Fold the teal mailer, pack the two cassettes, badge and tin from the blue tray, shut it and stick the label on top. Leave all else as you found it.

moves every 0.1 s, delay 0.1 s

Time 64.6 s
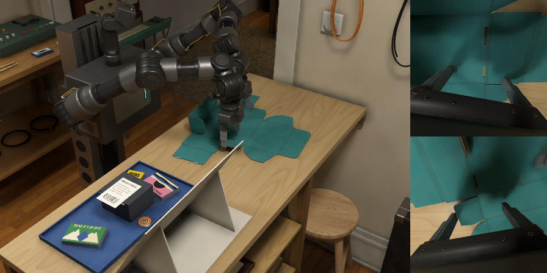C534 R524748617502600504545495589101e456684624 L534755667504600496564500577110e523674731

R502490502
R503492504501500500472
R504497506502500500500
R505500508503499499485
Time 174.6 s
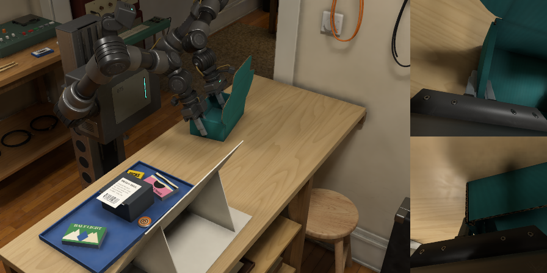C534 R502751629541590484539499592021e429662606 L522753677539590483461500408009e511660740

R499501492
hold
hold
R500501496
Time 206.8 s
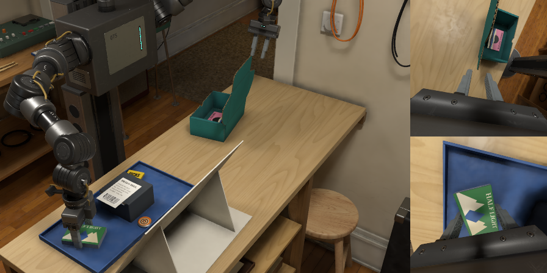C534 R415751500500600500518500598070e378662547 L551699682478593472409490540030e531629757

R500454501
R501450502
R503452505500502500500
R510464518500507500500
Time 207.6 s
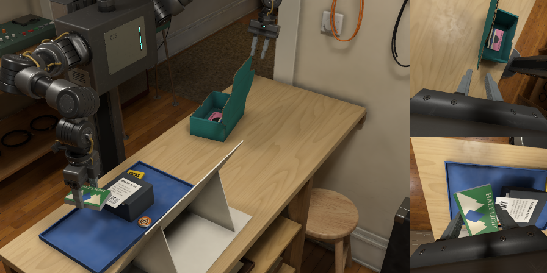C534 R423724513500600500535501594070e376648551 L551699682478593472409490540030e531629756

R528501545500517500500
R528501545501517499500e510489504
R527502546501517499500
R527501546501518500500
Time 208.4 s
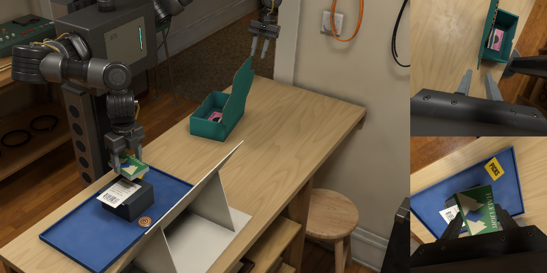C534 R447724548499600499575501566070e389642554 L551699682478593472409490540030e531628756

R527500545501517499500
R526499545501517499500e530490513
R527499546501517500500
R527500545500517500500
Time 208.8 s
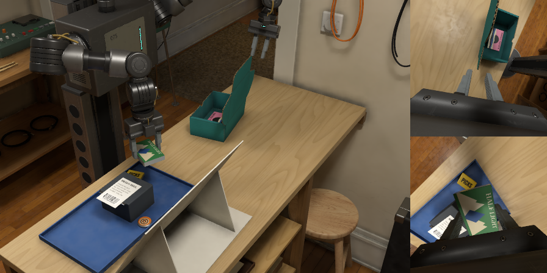C534 R459724566500600499588500547070e402637559 L551699682478593472409490540030e531628756

R527501544500517500500
R528500543500518500500
R527499543501517500500e535498520
R528499544501517499500
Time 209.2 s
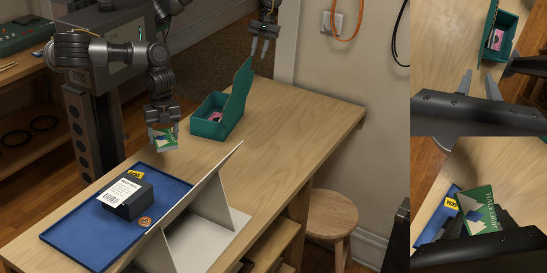C534 R471724583499600499597501524070e417637565 L551699682478593472409490540030e531629756

R528500544500517499500
R527500545500517500500e535495530
R526499544500516500500e532490534
R526499544500515500500
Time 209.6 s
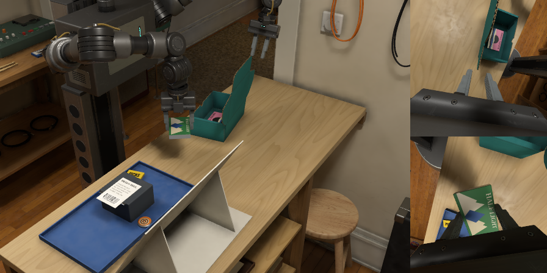C534 R483724600499600500600501500070e432635576 L551699682478593472409490540030e531629756

R526500545500514499500
R525501546501513499500
R524501545501512500500e529503535
R524500545500511500500
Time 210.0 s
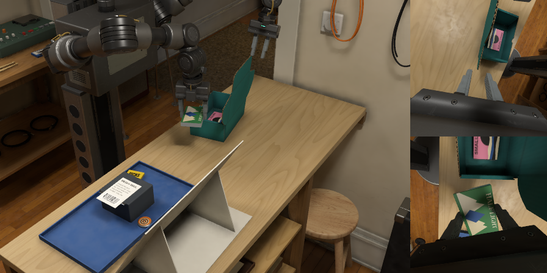C534 R494725618500600500598500481070e445637589 L551699682478593472409490540030e531629756

R524500546500509500500
R522501547500508499500
R521502547500507499500
R520504546500507500500
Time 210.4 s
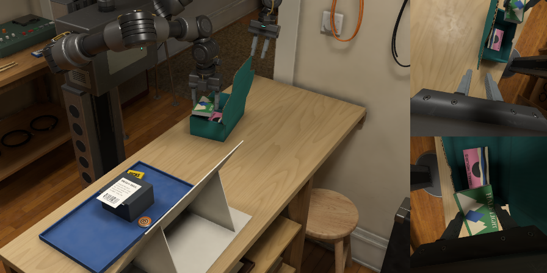C534 R504725637500600500595500468070e456639605 L551699682478593472409490540030e531629757

R519510543500507500500
R515523532500505499500
R510535519500503499500e513524518
R504538507
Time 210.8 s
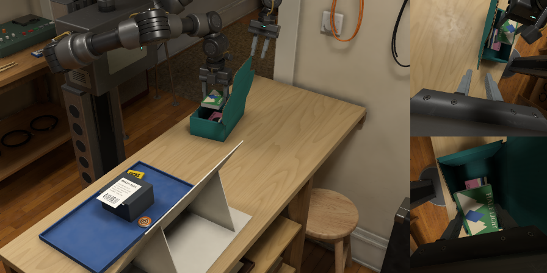C534 R512731652500600499592500460070e463646618 L551699682478593472409490540030e531629757

R501535501
R499528499
R498522500
R498517500
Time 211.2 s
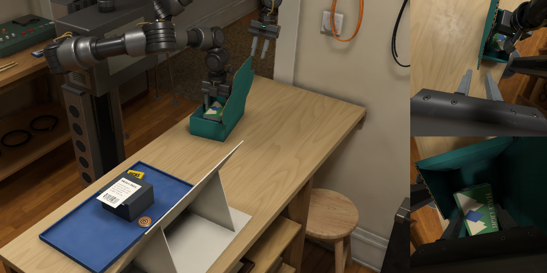C534 R512745653500600500592500460070e466655618 L551699682478593472409490540030e531629756

R499513499
hold
R500502500
hold
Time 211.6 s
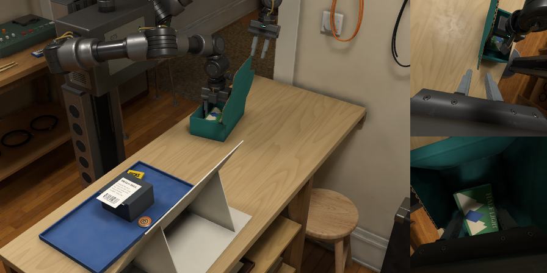C534 R512749653500600500592500460070e466657618 L551699682478593472409490540030e531629756

hold
hold
R500500500500500500509
hold
hold
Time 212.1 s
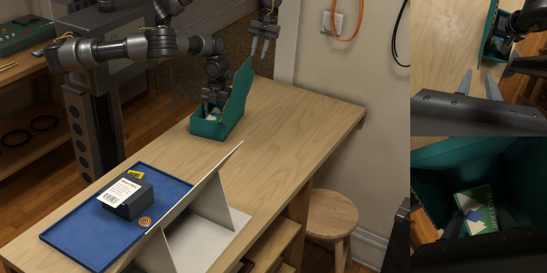C534 R512749653500600500592500460077e466657618 L551699682478593472409490540030e531629756

hold
hold
hold
R500485499
R500470499
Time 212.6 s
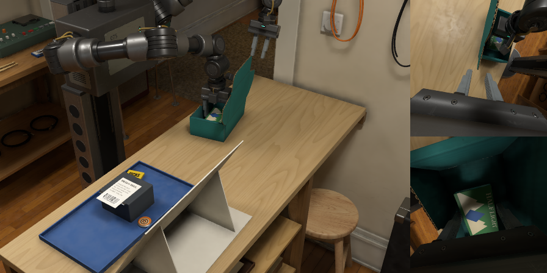C534 R512748653500600500592500460079e466656618 L551699682478593472409490540030e531629756

R500458499
R499455497
R495457486500498500500e485464492
R489465473500496500503
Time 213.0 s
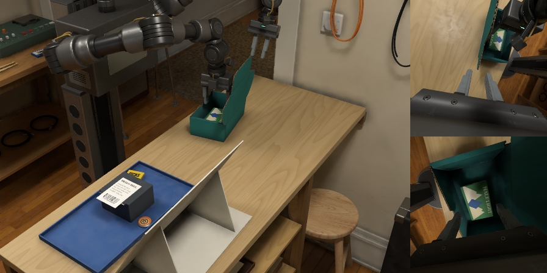C534 R511730651500600499592499461079e462644617 L551699682478593472409490540030e531629756

R483479460500495501500
R479492452501494501497e479487458
R478499449500494501500
R479500450500494500496
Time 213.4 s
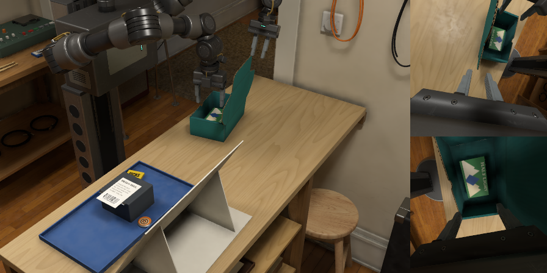C534 R503725633500600500595500468076e453637601 L551699682478593472409490540030e531629757

R480499452500493500500
R479499451500492500500
R478499451500491500500
R478499449500489500500e471494468
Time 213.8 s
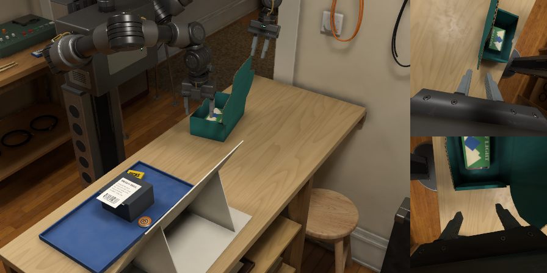C534 R494725614501600500598500479075e441636586 L551699682478593472409490540030e531629757

R480500448500487501503
R483500450500486501496
R484499449499485500500
R483499449499484500492
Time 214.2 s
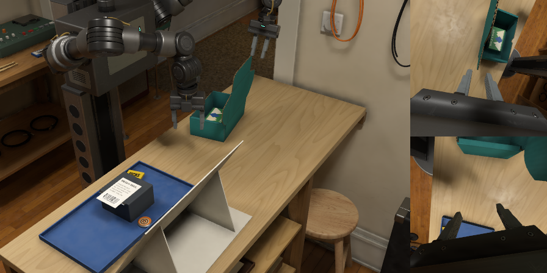C534 R486725593500600500600500498077e429634575 L551699682478593472409490540030e531629757

R482499448500483500500e473497481
R482499448500483500500
R482498448500483500500e476505481
R483499449499483500497
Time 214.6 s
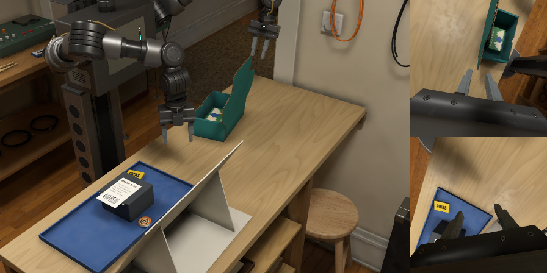C534 R477724572500600500598500522070e418634568 L551699682478593472409490540030e531629756

R483500450499483500507
R483500450499483500500
R483499449500482500500e484508487
R484499449500483500500
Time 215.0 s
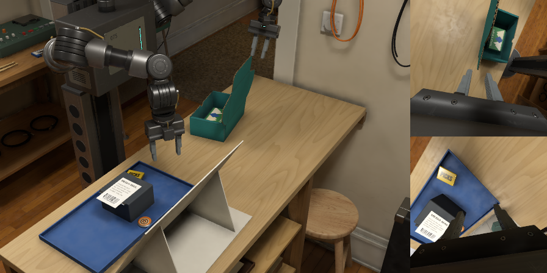C534 R470724552500600500589500545067e411637562 L551699682478593472409490540030e531629757

R484500449500483500500
R484500449499482500496
R483499449499482500500e497511494
R482500449499483500495
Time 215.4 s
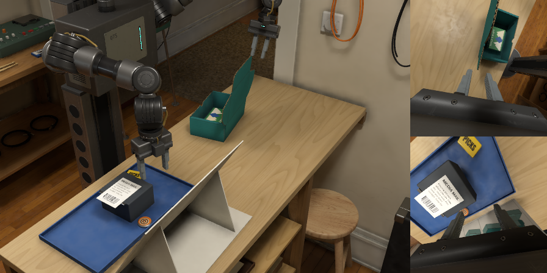C534 R462724531500600500576500565063e408640560 L551699682478593472409490540030e531629757

R483508454499485500500e504518494
R487516462499487500500
R492526477500492500500e505524492
R497529490
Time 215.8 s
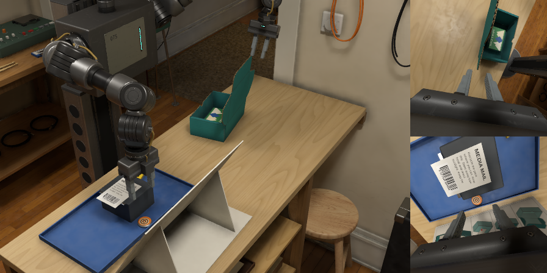C534 R456730516500600500563500578062e410648557 L551699682478593472409490540030e531629756

R500528498
R501522500499500500500e499518494
R501512501
hold
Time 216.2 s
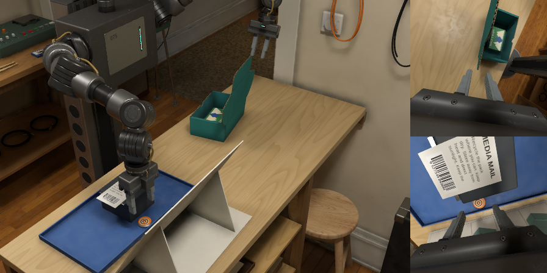C534 R456739516500600500563500578062e409655555 L551699682478593472409490540030e531629757

hold
hold
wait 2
R500505500500500500503
R500511500500500500497
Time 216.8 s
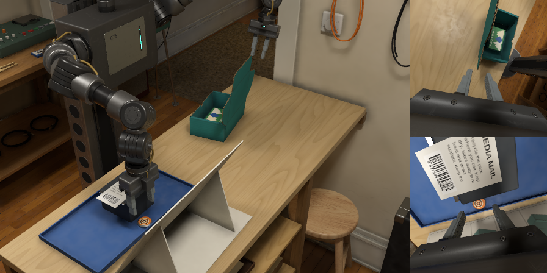C534 R456739516500600500563500578062e409655555 L551699682478593472409490540030e531629756

R499516500
R500518500500500500492
R500519500
R501517500e501516497
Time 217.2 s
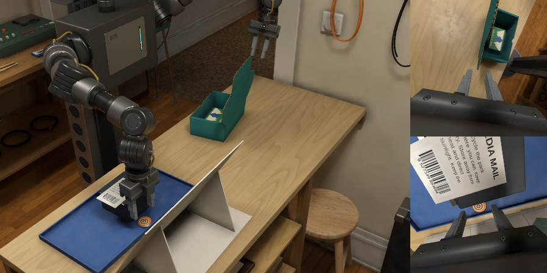C534 R456747516500600500563500578057e410659554 L551699682478593472409490540030e531629756

R500515500
R500513499
R500510499
R500508500500500500497
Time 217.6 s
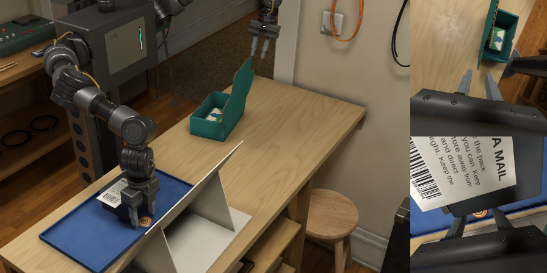C534 R456752515500600500563500578057e410664553 L551699682478593472409490540030e531629756

R500507500
R501506500
hold
R500501500
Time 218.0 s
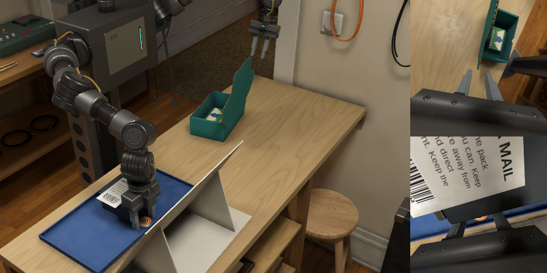C534 R456754515500600500563500578054e411666553 L551699682478593472409490540030e531629756

hold
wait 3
R500500500500500500497
hold
hold
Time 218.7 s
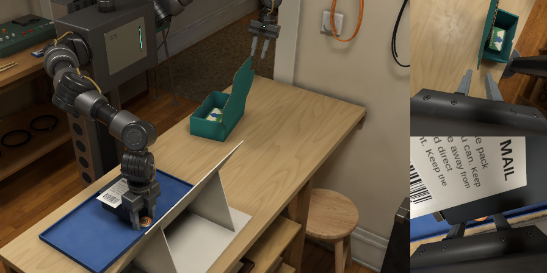C534 R456755515500600500563500578051e410666553 L551699682478593472409490540030e531629756

R500500500500500500497
hold
R500500500500500500497
hold
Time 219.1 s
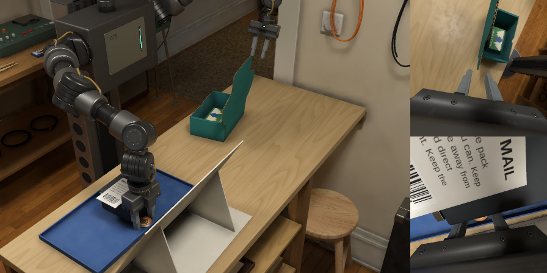C534 R456755515500600500563500578045e411666553 L551699682478593472409490540030e531629756

R500500500500500500497
hold
R500500500500500500497
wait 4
R500488500
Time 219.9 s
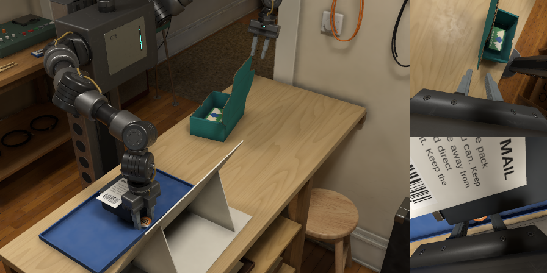C534 R456754515500600500563500578043e411666553 L551699682478593472409490540030e531629756

R500474500
R500461500
R499455501
R499451501
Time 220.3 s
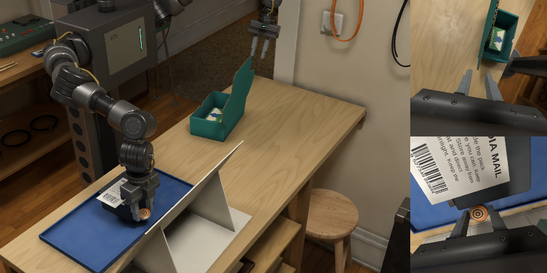C534 R456741515500600500563500578043e410658554 L551699682478593472409490540030e531629756

R500452503500501500500
R504462515500505500500
R509475530500510501500e495477506
R513487541500514501500
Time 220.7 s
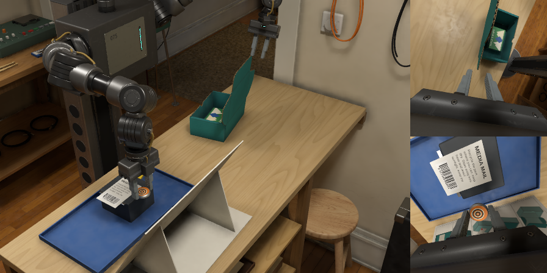C534 R458725521500600499568500573043e408648557 L551699682478593472409490540030e531629756

R515495546500515500500e497485504
R515499549501516500500
R515500549501516500500e502490505
R515501549501516500500e506490507
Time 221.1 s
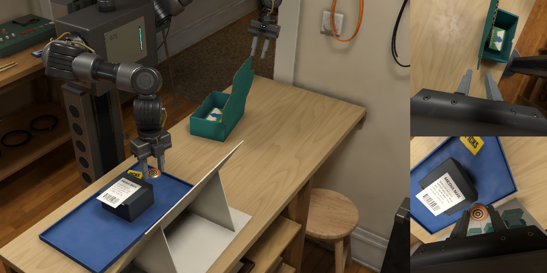C534 R465724540500600499582501557043e408643558 L551699682478593472409490540030e531629756

R515501549500516500500
R516501549500516500500
R516501548501516500500e515492511
R515501547501516500500
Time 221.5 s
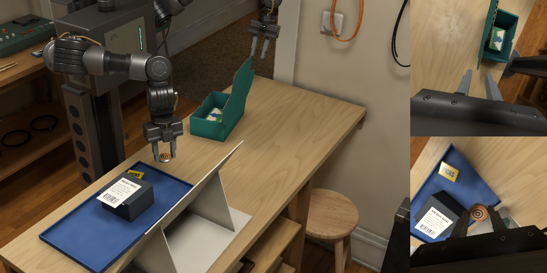C534 R473725559500600499593501537043e413640561 L551699682478593472409490540030e531629756

R514501548501516500500
R515501549501516500500
R516501547500516500500e522497515
R516501546500516500500e523490521
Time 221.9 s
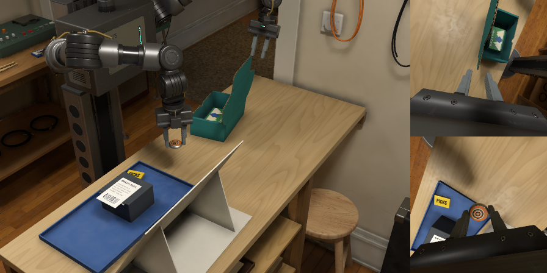C534 R479725578500600500599501515043e421639566 L551699682478593472409490540030e531629756

R516499547500516500500
R516498548500516500500
R516498548501515499500e524499522
R515499547501513500500
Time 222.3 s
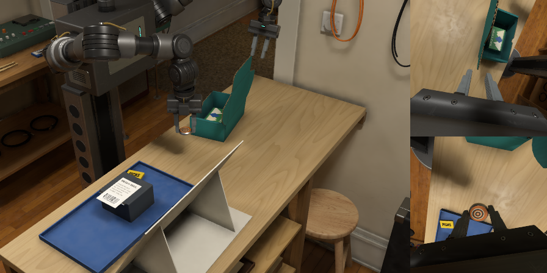C534 R487725597500600499600500493043e432637575 L551699682478593472409490540030e531629756

R516500548500512500500
R518500548500511500500
R519501547500510500500
R519501546501508500500e525501533
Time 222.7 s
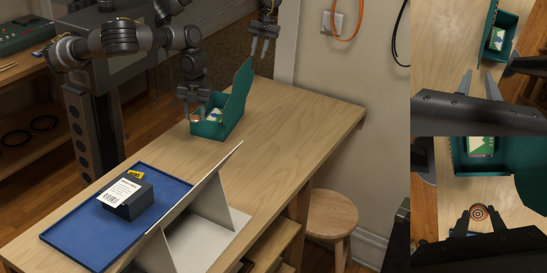C534 R495725616499600499597500477043e444638587 L551699682478593472409490540030e531629756

R519501547501507499500e522494539
R519500547500506499500
R518500547500505500500
R519500547500505500500
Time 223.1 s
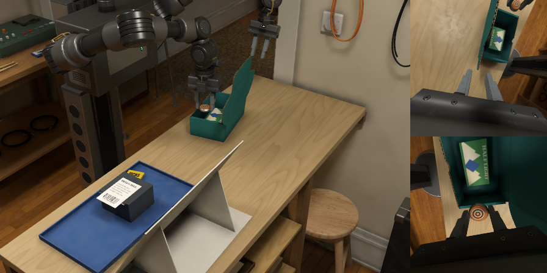C534 R503725635500600500595500469043e454637603 L551699682478593472409490540030e531629756

R520501545500505500500e518504543
R520502545500505500500
R519506544500504499500
R515517536500503499500
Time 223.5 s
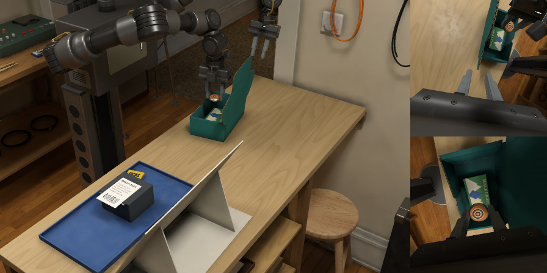C534 R512726653499600499593500462043e462640621 L551699682478593472409490540030e531629756

R510527525501503499500
R505531512
R503530503
R501525500500500500500
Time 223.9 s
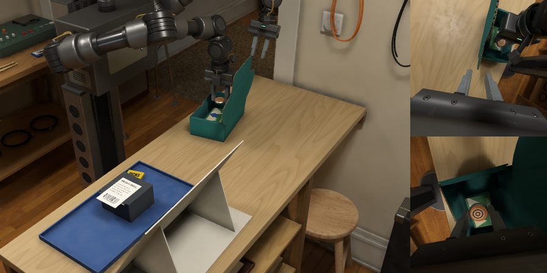C534 R515738660500600500592500460043e466649626 L551699682478593472409490540030e531629757

R499521501
R499517501
R499513500
R500507500
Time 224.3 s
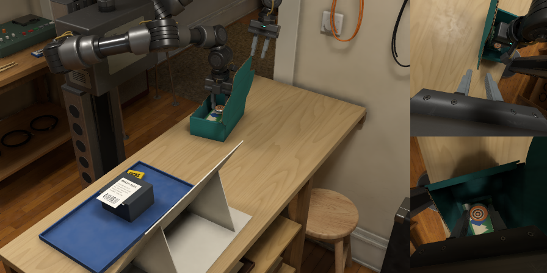C534 R515745660500600500592500460043e468654626 L551699682478593472409490540030e531629757

hold
R500500500
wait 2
R500500500500500500509
hold
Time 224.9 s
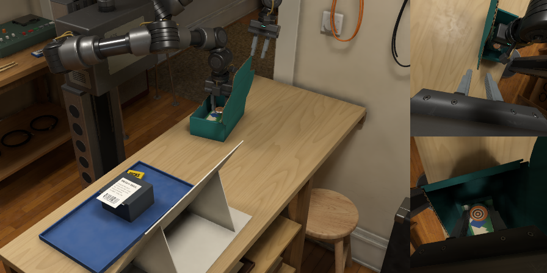C534 R515746660500600500592500460043e468655626 L551699682478593472409490540030e531629757

hold
hold
hold
hold
R500485499
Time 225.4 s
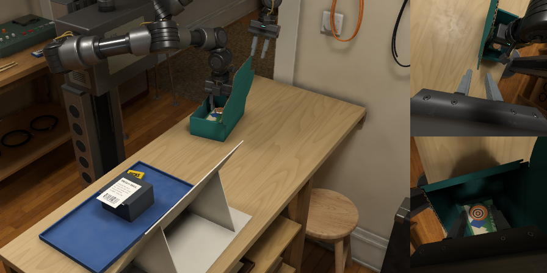C534 R515746660500600500592500460052e468655626 L551699682478593472409490540030e531629757

R499470498
R497458494500498500500
R493456487500496500504
R485465474500492500500
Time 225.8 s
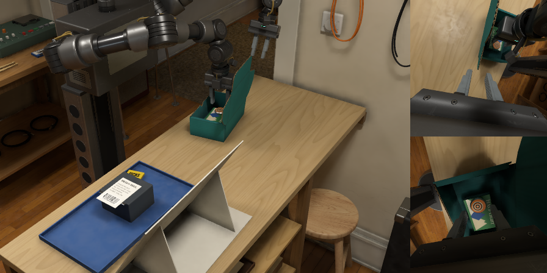C534 R515733659500600500592500461052e464645624 L551699682478593472409490540030e531629756

R477480461500487500500
R474492453500484500500
R474497452500484501500e478487453
R473499453500484501500
